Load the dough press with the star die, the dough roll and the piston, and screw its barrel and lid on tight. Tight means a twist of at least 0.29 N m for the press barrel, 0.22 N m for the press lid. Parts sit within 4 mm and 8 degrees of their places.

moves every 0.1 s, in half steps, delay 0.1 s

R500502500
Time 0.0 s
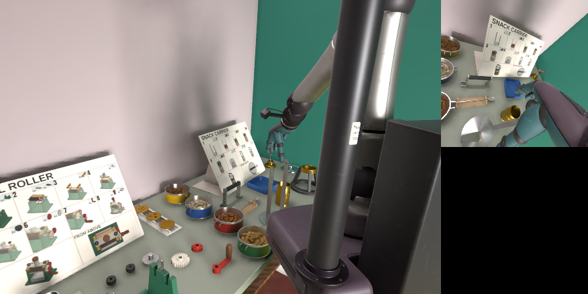C517 R551580487500600500478500598096t515488623i521606624m504606625r487607622l472604602e577473396

hold
Ri501500500r500489501l500498501
Ri502500500m501500500r500458494l502476507
Rm502500500r502436467l506446496
Rr503447447l507438468
Ri501500500r502475452l504460454
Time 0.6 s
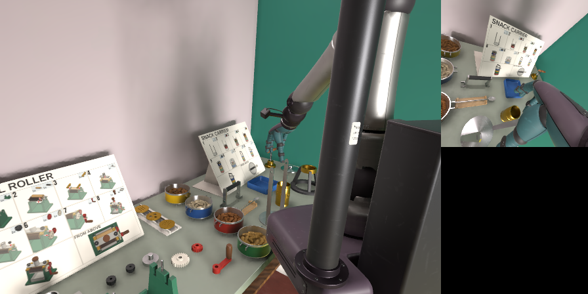C517 R551580487500600500478500598096t515488623i523606624m506606625r489544593l477552599e577473395

hold
Rl501500485
Rr500500498l501500497
R498496498l501500498
R493484497500498500500
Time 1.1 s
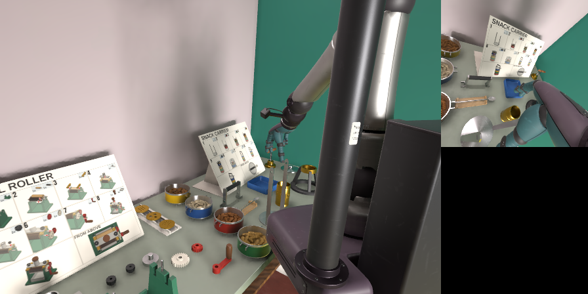C517 R551580487500600500478500598096t515488623i524605624m506606625r490540567l479539563e577473395

R472476496500494500500l500500498
R446480496500488500500l500500498
R415496494500474500500
R392516493500460500500
R377532489500444500500
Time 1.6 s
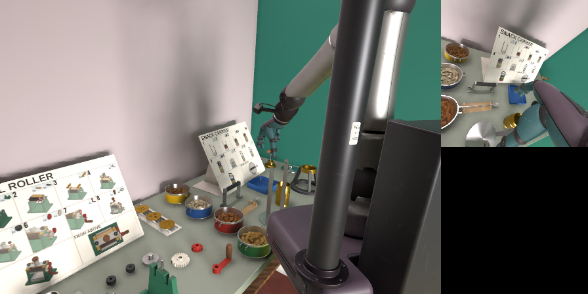C517 R541577486500600500469500595096t515488623i524605624m506606625r490540567l478539560e576472394

R369542484500434500500
R367548485500428502500
R365552485500428502500
R366556489500426502500
R367560491500426502500
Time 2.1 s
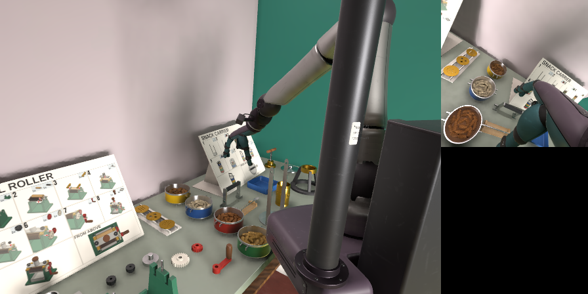C517 R510586483501600500425501566096t515488623i524605624m506606625r490540567l478539560e580479418

R370564494498426502500
R372570494498426502500
R371572492500426502500
R373574490500426502500
R373574490500428502500
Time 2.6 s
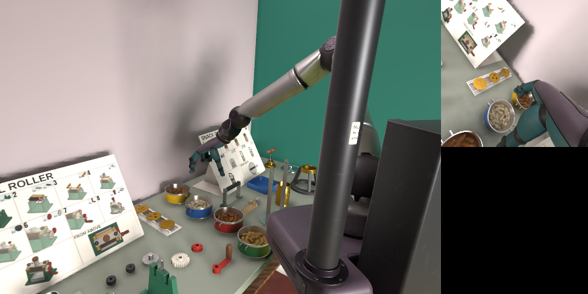C517 R483600482501600500401501517096t515488623i524605624m506606625r490540567l478539560e576499449

R373576490500428502500
R375578489500428502500
R379580488500426502500
R384582487500430502500
R388584486500434502500
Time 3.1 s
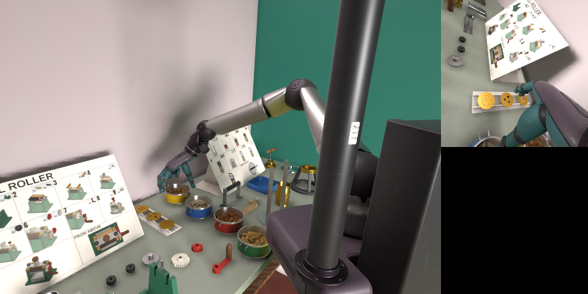C517 R459614480500600500405500469096t515488623i524605624m506606625r490540567l478539560e562524464

R399580488500446502500
R410574491500462502500
R435564494500478502500
R459552499502488500500
R480536500
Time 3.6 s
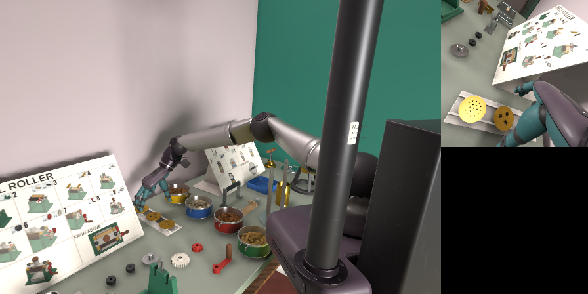C517 R439631478500600499420500440096t515488623i524605624m506606625r490540567l478539560e535553462

hold
hold
hold
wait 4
R503500497
hold
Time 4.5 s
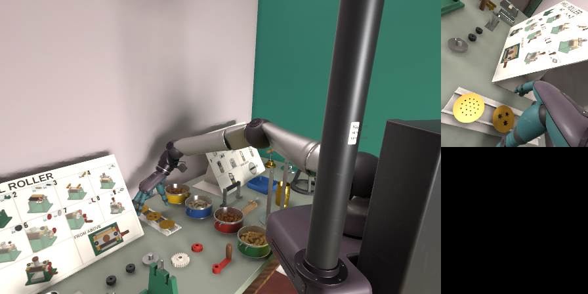C517 R437633478500600500421500439096t515488623i524605624m506606625r490540567l478539560e532555461

hold
hold
R502508500500500502500t500506501i500491501m500493500
R502518502t500512501i500487501m500488500
R505532503t500508501i500493501m500488500
R505540503t500506500i500496500m500495500
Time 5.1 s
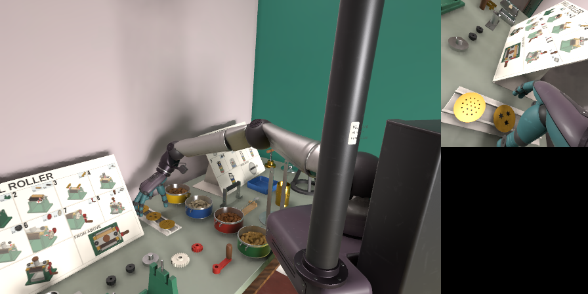C517 R438635479500600500421500439085t515496624i524595626m506598625r490540567l478539560e533556462

R505538503i500499500
R504530501t500505501i500496500m500499500r500501498l501500498
Rt500503500i500498500m500498500r500500499l501500499
Rt500505500i500499500r500500499
R502502500t500498500i500501500m501500500r500500501
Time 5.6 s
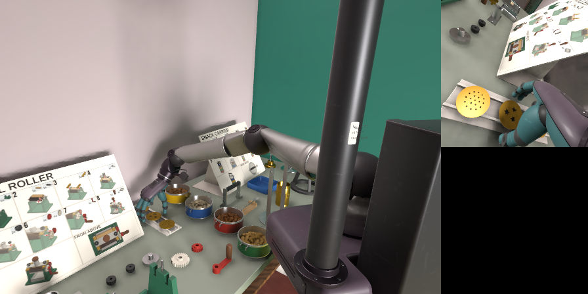C517 R438641479500600500421500439076t515502625i524592626m506593625r490540566l479539559e532560461

Rt500499500i500500499m500499500
Rm500499500
Rm500499500
Rt500504500i500493501m500495500
hold
Rt500504500i500493501m500495500
Rt500504500i500496500m500495500
Rt500504500i500497500m500495500
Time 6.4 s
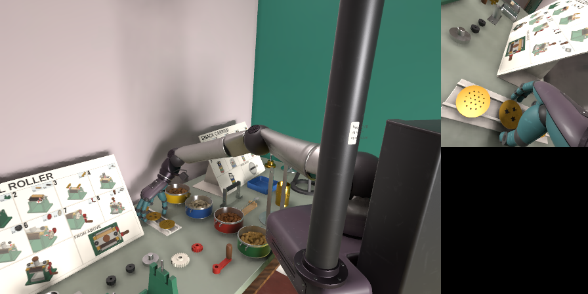C517 R438641479500600500421500439067t515505625i524585626m506588625r490540566l479539559e532560461

Rt500504500i500496500m500495500
Rt500504500i500496500m500495500
Rt500504500i500496500m500495500
Rt500504500i500495500m500495500
Rt500504500i500495500m500495500
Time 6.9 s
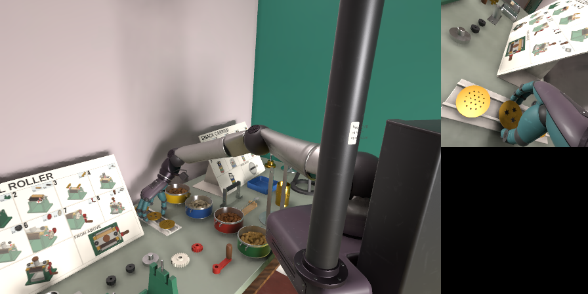C517 R438641479500600500421500439055t515510625i524580626m506580625r490540566l479539559e532560461

Rt500501500i500499500m500499500
Rt500505499i500499499m500499499r500500498l500500499
Rr500500497l500500498
Rt500506500i500498500m500498500l500500497
Ri500497500m500497500r500500497
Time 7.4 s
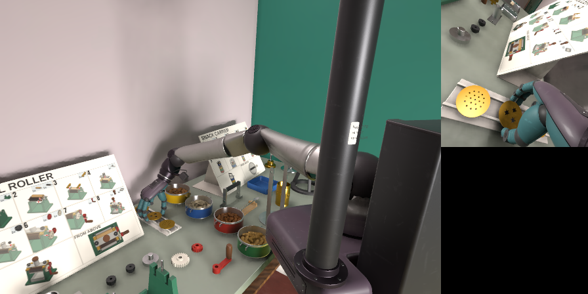C517 R438641479500600500421500439053t515511624i524579625m506579625r490540564l479539558e532560461

Rr500501498l500501498
R502498498r500501498
R502488498
R504474499
R517458502e523472513
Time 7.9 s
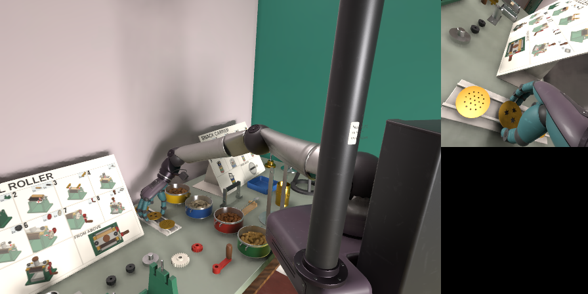C517 R438640479500600500421500439052t515511625i524578626m506579626r490541561l478540555e532560461

R532448505e541460519
R559442507498496500500e563450527
R582438510498492500500e578442530
R605442513500488500500e593440530
R618444515500486500500e604442526
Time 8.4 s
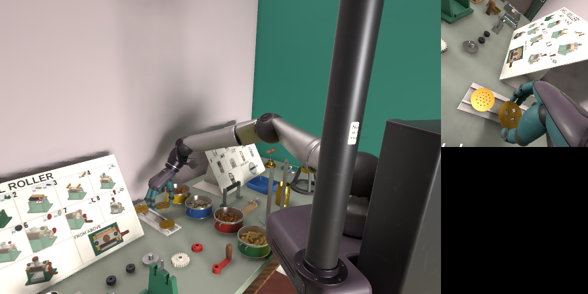C517 R450628481500600500423500436052t515511625i524578626m506579626r490541561l478540555e545549467

R624448515500486500500e607448521
R626448515498486500500
R624450515498486498500
R621450518500486498500
R617452517500486498500
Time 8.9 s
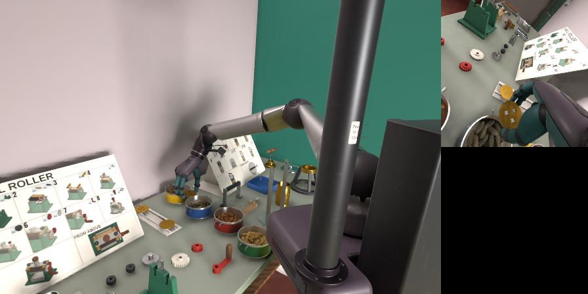C517 R474618484499600500429499430052t515511625i524578626m506579626r490541561l478540555e564540470

R615454517500486500500
R604460516498488500500
R591466512
R567474508500494498500
R548484504
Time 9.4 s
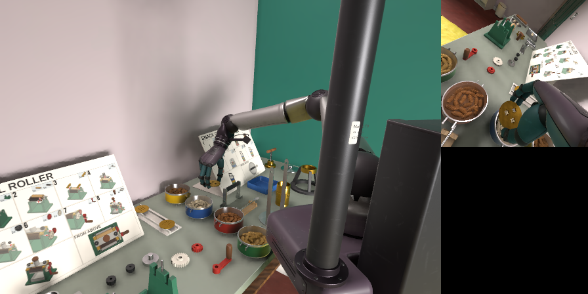C517 R497609488499600500435499424052t515511625i524578626m506579626r490541561l478540555e583531467

R527492502
R514498499
hold
R502500498
hold
Rt501505500i499497500
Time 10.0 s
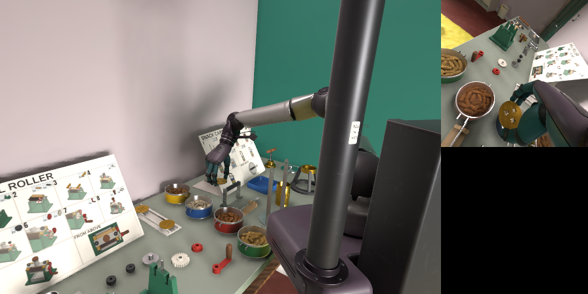C517 R500608489500600500436500423052t515511625i524578626m506579626r490541561l478540555e585530467

B502498499
B507492495
B514483490
B521473485
B528465480
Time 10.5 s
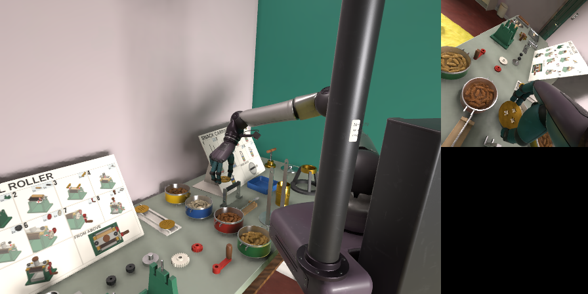C517 R506607495500600500434500424052t516511625i524578626m506578626r490541561l478540555e589530470

B533458476
B537452473
B540448470
B542446469
B542446469
